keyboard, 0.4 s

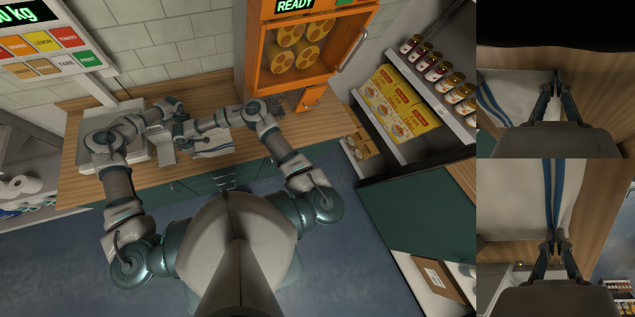R -238 791 332, -1 100 -1, 26 0 -96, 3. L -286 792 477, 0 100 0, -28 0 96, 3. Base. Head -16 69. Camera 808, 0 93 36, 100 0 0

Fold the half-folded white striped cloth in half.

R> a1 r19 x1 L> r20 z3
